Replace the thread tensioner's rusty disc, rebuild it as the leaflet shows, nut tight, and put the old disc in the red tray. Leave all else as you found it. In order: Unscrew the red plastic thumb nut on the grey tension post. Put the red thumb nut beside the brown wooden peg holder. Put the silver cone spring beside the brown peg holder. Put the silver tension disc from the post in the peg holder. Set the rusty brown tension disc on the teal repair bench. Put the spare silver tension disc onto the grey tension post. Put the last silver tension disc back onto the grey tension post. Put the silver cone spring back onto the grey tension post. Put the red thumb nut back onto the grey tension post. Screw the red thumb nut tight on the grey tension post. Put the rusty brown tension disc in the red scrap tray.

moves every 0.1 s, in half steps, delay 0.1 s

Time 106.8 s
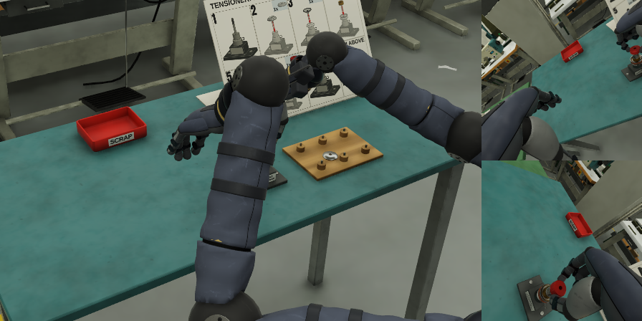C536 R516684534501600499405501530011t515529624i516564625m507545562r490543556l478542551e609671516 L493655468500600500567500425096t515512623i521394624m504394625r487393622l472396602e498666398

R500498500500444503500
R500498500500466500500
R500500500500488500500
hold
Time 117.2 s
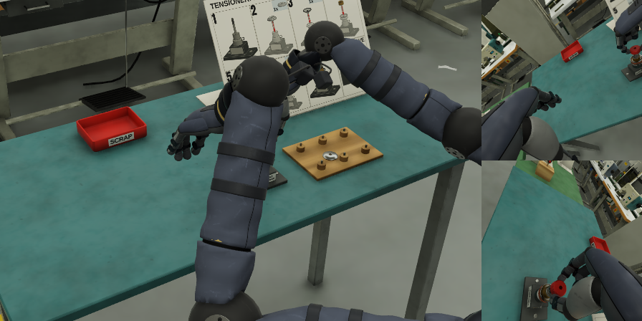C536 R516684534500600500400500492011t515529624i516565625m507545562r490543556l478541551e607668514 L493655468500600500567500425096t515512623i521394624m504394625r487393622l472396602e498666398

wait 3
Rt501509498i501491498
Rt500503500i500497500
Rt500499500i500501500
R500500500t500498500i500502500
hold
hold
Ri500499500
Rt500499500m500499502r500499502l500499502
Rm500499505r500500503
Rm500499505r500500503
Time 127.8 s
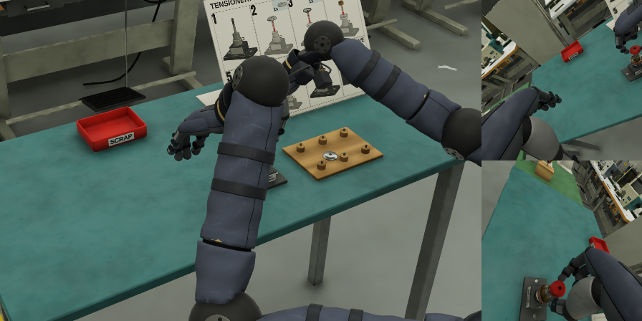C536 R515684534500600500400500492016t516525625i515567626m507544565r490542558l478541553e606668514 L493655468500600500567500425096t515512623i521394624m504394625r487393622l472396602e498666398

Rm500500506r500500504
Rm499500505r500500504l500500503
Rm499500502l500500502
Rm500500502r500500502
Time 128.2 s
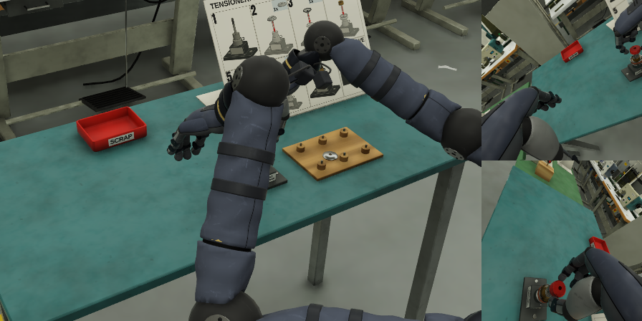C536 R515684534500600500400500492016t516525625i515569626m506543573r490541563l478540558e606668514 L493655468500600500567500425096t515512623i521394624m504394625r487393622l472396602e498666398

R500500500500510500500r500500502
R500500500500534500500l501500501
R502500499500552500500r500499501
R502500499500560500500
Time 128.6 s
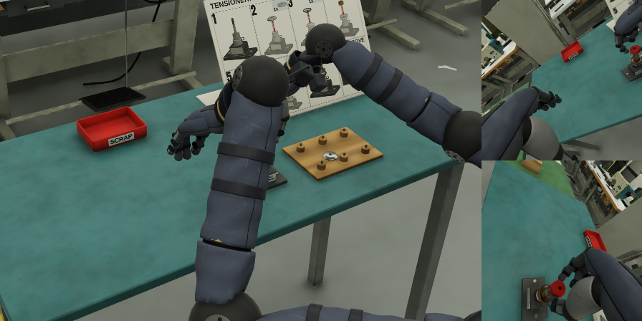C536 R515684534500600500400500509016t516525625i515569626m507543574r490541566l479539559e607670514 L493655468500600500567500425096t515512623i521394624m504394625r487393622l472396602e498666398

R500500500500562500500
R500500500499560498500
R500498500499560498500
R500498500502562499500
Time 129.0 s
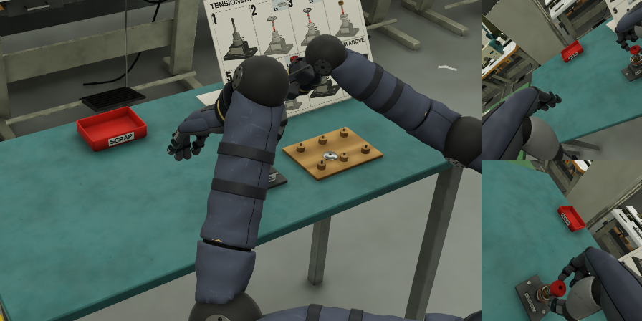C536 R516684534501600499415501552016t516525625i515569626m507543574r490540566l479539559e607672514 L493655468500600500567500425096t515512623i521394624m504394625r487393622l472396602e498666398

R499498498502562499500
R499500498500550500500
R502500499500526500500
hold
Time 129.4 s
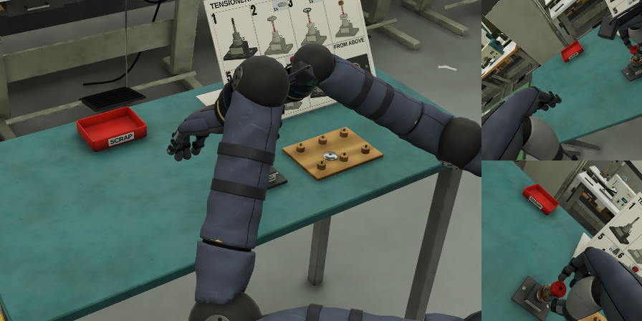C536 R515684534500600499442501581016t516525625i515569626m507543574r490540566l479539559e603670510 L493655468500600500567500425096t515512623i521394624m504394625r487393622l472396602e498666398

hold
hold
R499500498500500500500
hold
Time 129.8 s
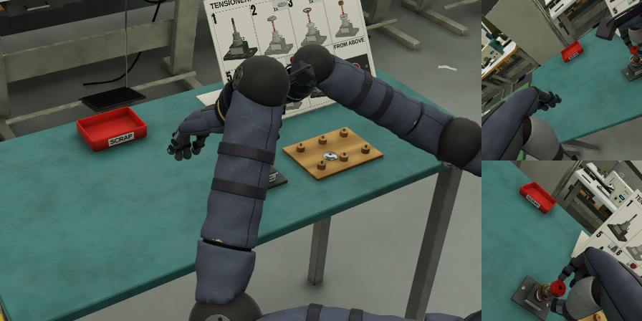C536 R516684534500600499443501582016t516525625i515569626m507543574r490540566l479539559e602670510 L493655468500600500567500425096t515512623i521394624m504394625r487393622l472396602e498666398

hold
R501498502
hold
hold
Rt499506500i500494500
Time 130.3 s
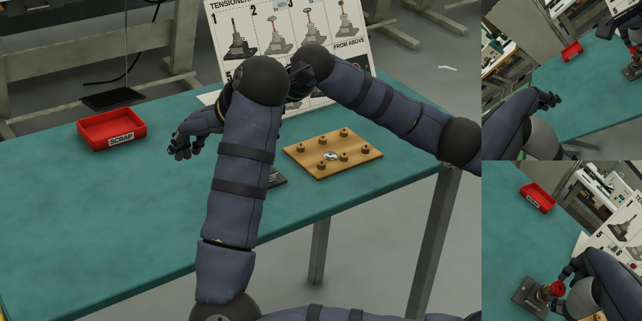C536 R515684534500600499443501582016t516525625i515569626m507543574r490540566l479539559e602670509 L493655468500600500567500425096t515512623i521394624m504394625r487393622l472396602e498666398

hold
R500500500t499506500i500493500
Rt500505498i500495498
Rt501509497i502490497m500500498r500500498l500500498
Rt501514495i502486495m500500497r500500497
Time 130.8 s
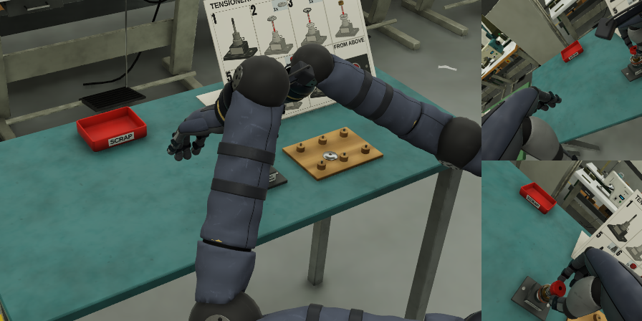C536 R515684534500600499443501582012t515528625i515565626m507543574r490540566l479539559e602670509 L493655468500600500567500425096t515512623i521394624m504394625r487393622l472396602e498666398

Rm500500497r500500497l501500497
Rt501514496m500500497r500500497
Rm500500497r500500497l501501498
Ri502487496m500500497r500500497l500500498
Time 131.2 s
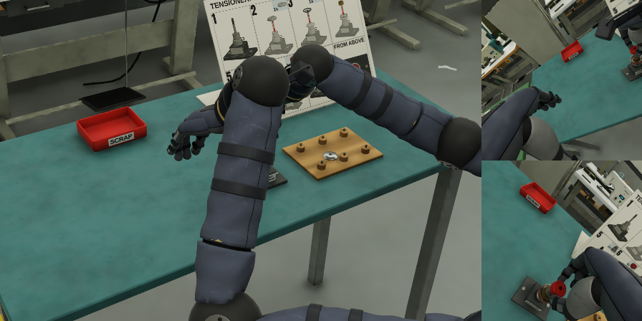C536 R515684534500600499443501582011t515528624i515564625m507544570r490540562l479539556e602670509 L493655468500600500567500425096t515512623i521394624m504394625r487393622l472396602e498666398

hold
Rm500500497r500501497l500500498
hold
Rm500500497r500501498l500501498
hold
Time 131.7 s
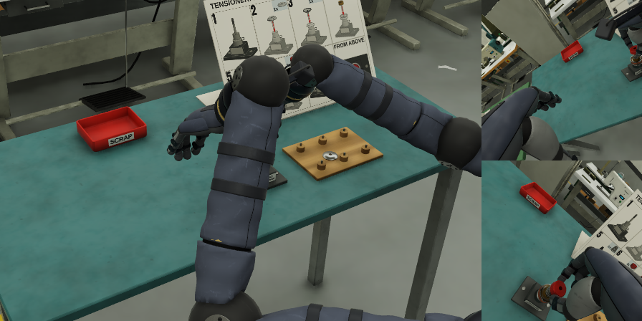C536 R515684534500600499443501582011t515528624i515564625m507544565r490541558l479540553e602670509 L493655468500600500567500425096t515512623i521394624m504394625r487393622l472396602e498666398

Rm500501498r500501498l500501498
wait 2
R500500500500490500500m500501499r499502499l500501500
R500500500500466500500
R500498500500448500500t501512497i502489497
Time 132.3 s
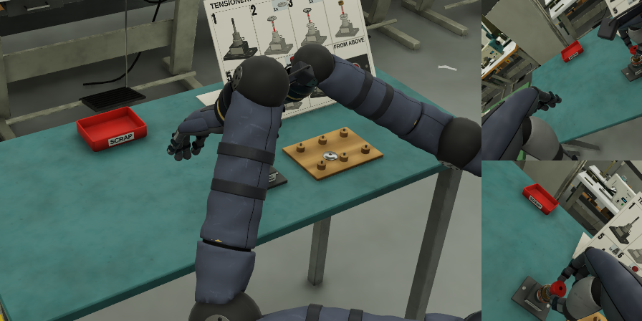C536 R515684534501600499438501578011t515528624i515564625m507545563r490543556l478542551e603670510 L493655468500600500567500425096t515512623i521394624m504394625r487393622l472396602e498666398

R503500500500440500500t500508498i501493498
R503500500500438500500m500499501r500500501
R500500500498438501500t500509498i501492498l501499501
R500500500498440501500t500510498i502490498
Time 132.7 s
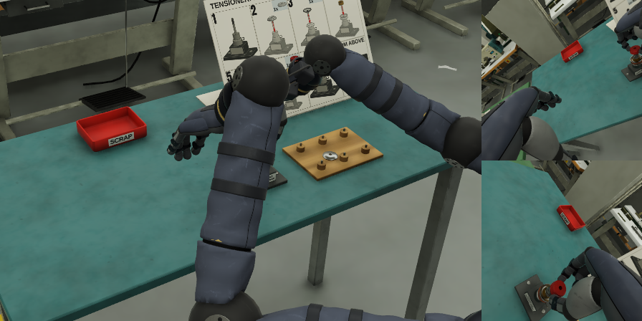C536 R515684534501600500410501543012t516528624i515565625m507545563r490543556l478542551e607672514 L493655468500600500567500425096t515512623i521394624m504394625r487393622l472396602e498666398

R501500502500440500500t500511497i502489497
R500500500500440500500t500510498m499501499r500500499l500501499
R500500500498448501500t499511497
R500498500498472501500t499512497i501488497
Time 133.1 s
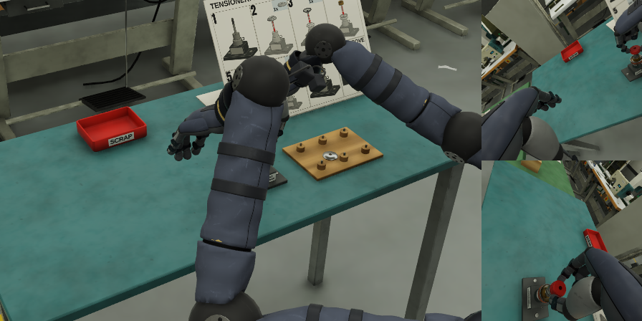C536 R515684534501600500400501499012t516528624i516564625m506545563r490543556l478542551e607670514 L493655468500600500567500425096t515512623i521394624m504394625r487393622l472396602e498666398

Ri501489497
Rt499508498i501493498
R501500502t499507498i501494498m500499501r500500501l501499501
R500500500m500499502
R500498500r500499502l501499502
Rm500500502
hold
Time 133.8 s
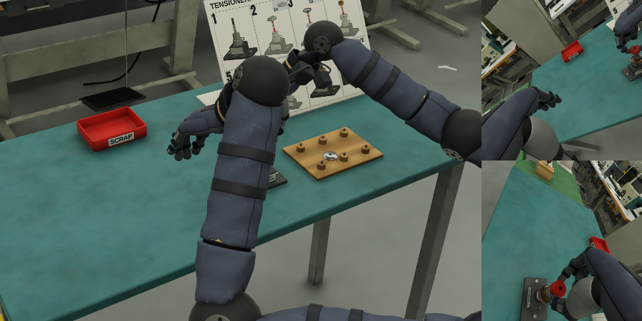C536 R515684534501600500400501492012t516528624i515565625m506544564r490542558l479541552e606668514 L493655468500600500567500425096t515512623i521394624m504394625r487393622l472396602e498666398

R500496500t499508498i501492498
Rt499510498i501490498
R500494500t500511497i502489497m500500499r500501499l500500499
Rt500512497i502488497m500501498r500501498
R500500500t500514496i502487496l500501498
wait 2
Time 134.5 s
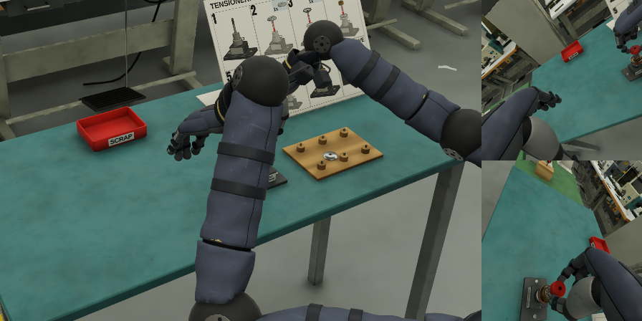C536 R515684534501600500400501492012t516528624i516564625m506545563r490543557l478542551e606668514 L493655468500600500567500425096t515512623i521394624m504394625r487393622l472396602e498666398

Ri502487496
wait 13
Rt500508498i501493498
Rt500501500i500499500
Rt500499500i500501500
Rt500497500i500502500
Ri500502500
hold
R502500499t500501500i500501500m500499503r500499502l500499502
Rt500501500i500501500m500499506r500497504l500499503
Rm500500506r500498506l501498506
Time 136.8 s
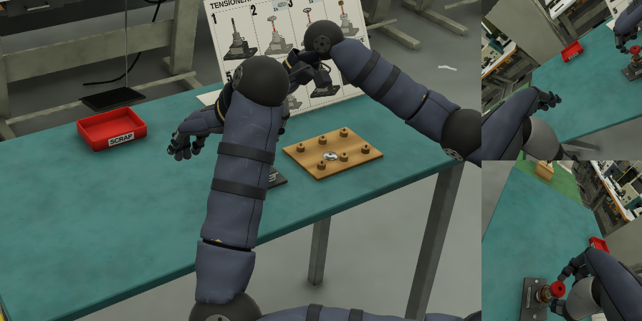C536 R515684534501600500400500492016t516525625i516567626m506544565r490542557l478541552e606668514 L493655468500600500567500425096t515512623i521394624m504394625r487393622l472396602e498666398

Rt499500500m500500502r500500504l500499504
Rm500500502r500500503l500500503
Rm500500502r500500502l500500502
Rt500506500i500494500m500499505r500500504l501499503
Rr500500503
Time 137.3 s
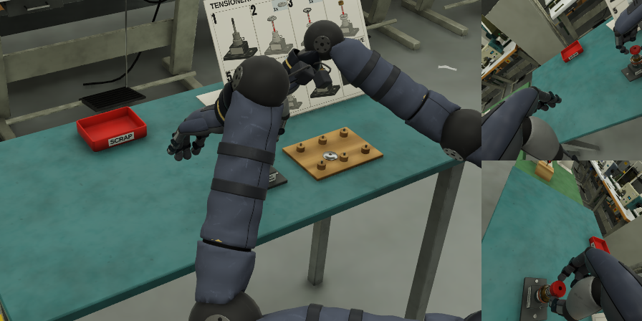C536 R515684534501600500400501492016t515525625i516568626m506544570r490540563l478540557e606668514 L493655468500600500567500425096t515512623i521394624m504394625r487393622l472396602e498666398

Rt500503500i500494500
Rt500504499i500495499
Rt501509497i501491497m500500498r500500498l500500498
Rt501514496i502486495m500500497r500500497l501500497
Rt501514496m500500497r500500497
Rm500500497r500500497l501501497
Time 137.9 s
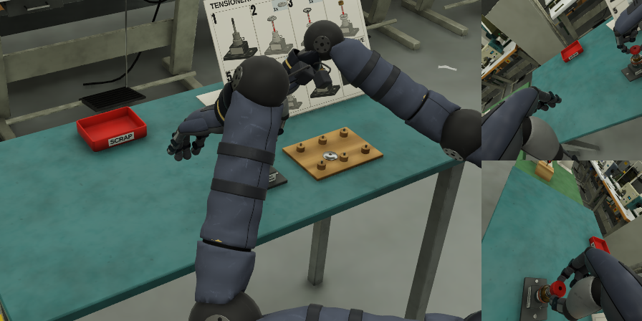C536 R515684534501600500400501492011t515528624i515564626m506543572r490540564l479539557e606668514 L493655468500600500567500425096t515512623i521394624m504394625r487393622l472396602e498666398

Rm500500497r500500497
Rm500500497r500500497l500500498
Rm500500497r500500497l500500498
hold
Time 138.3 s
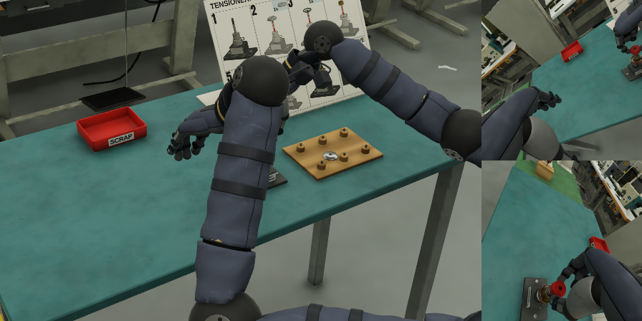C536 R515684534501600500400501492011t515528624i515564625m507543568r490540560l479540555e606668514 L493655468500600500567500425096t515512623i521394624m504394625r487393622l472396602e498666398

Rm500500497r500501497l500501498
hold
hold
Rm500501498r499501499l500501499
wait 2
